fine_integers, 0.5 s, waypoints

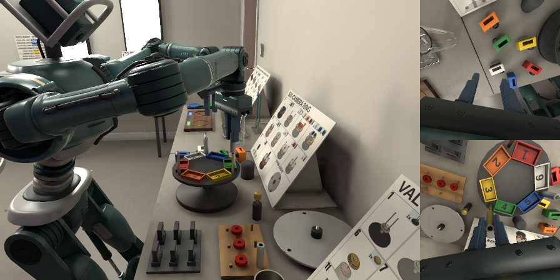R 493 -39 219, 0 0 -100, -49 87 0, 15. L 439 294 199, 0 0 -100, -55 -83 0, 42. Base. Camera 424 -774 505, 1 93 -37, 100 -2 -2
49266,-3936,21859,7996,-30360,51,1488,43911,29413,19865,-30046,9075,65,4153,0,0,0

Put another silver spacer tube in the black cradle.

49278,-3825,18168,8005,-30367,45,787,43905,29407,19893,-30045,9077,64,4153,-18,-6,1
